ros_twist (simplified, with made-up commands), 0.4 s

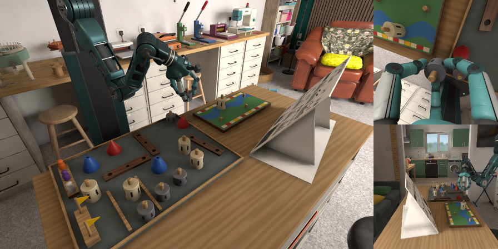R 400 312 122, 1 30 -95, -3 -95 -30, 35, tips 0 -25 152, 23 13 152, -22 13 152. Base. Camera 1065 2 470, -76 35 -56, 43 90 -2

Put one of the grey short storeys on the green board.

twist: {linear: {x: -0.040, y: 0.271, z: 0.021}, angular: {x: 0.00, y: 0.00, z: -0.07}}
gripper: {position: 0.020}
thumb: {thumb_x: 0.000, thumb_y: 0.000, thumb_z: 0.000}
index: {index_x: 0.000, index_y: 0.000, index_z: 0.000}
middle: {middle_x: 0.000, middle_y: 0.000, middle_z: 0.000}
cmd_vel: {linear: {x: 0.000, y: 0.000}, angular: {z: 0.000}}
